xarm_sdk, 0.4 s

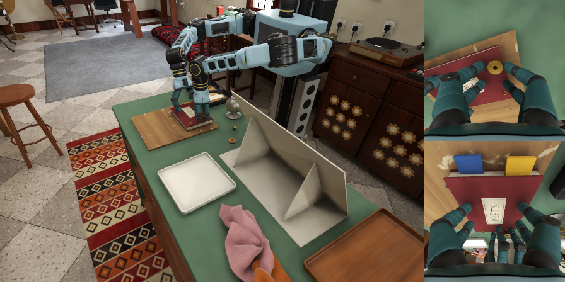R 535 -22 57, -1 40 -91, -100 -3 0, 74, tips 18 -45 131, 19 45 131, -19 47 132, -19 -46 132. L 512 77 51, 0 0 -100, 28 96 0, 29, tips 18 22 131, 19 -23 131, -19 -23 131, -19 23 131. Base. Camera 892 888 621, -37 -69 -62, -88 47 0
right.set_servo_cartesian([534.7, -21.5, 56.5, 180.0, 23.9, -88.4])
right.set_gripper_position(564)
right.move_thumb(18.0, -44.9, 131.1)
right.move_index(18.6, 45.4, 131.1)
right.move_middle(-18.6, 46.5, 131.5)
right.move_ring(-18.6, -46.1, 131.7)
left.set_servo_cartesian([511.6, 77.3, 51.3, -179.9, 0.0, 163.5])
left.set_gripper_position(222)
left.move_thumb(18.3, 22.3, 130.7)
left.move_index(18.6, -23.1, 131.0)
left.move_middle(-18.6, -22.6, 130.7)
left.move_ring(-18.6, 22.8, 130.7)
base.move(0.0, 0.0, 0.0)

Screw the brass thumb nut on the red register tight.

right.set_servo_cartesian([534.5, -21.2, 50.1, 180.1, 24.1, -88.3])
right.set_gripper_position(591)
right.move_thumb(19.0, -46.6, 131.3)
right.move_index(18.6, 47.1, 131.6)
right.move_middle(-18.6, 46.6, 131.5)
right.move_ring(-18.6, -46.3, 131.6)
left.set_servo_cartesian([512.0, 87.6, 50.6, -179.9, 0.0, 198.0])
left.set_gripper_position(175)
left.move_thumb(18.2, 21.7, 131.1)
left.move_index(18.6, -17.2, 131.0)
left.move_middle(-18.6, -16.1, 130.7)
left.move_ring(-18.6, 15.0, 130.8)
base.move(0.0, -0.1, 0.0)
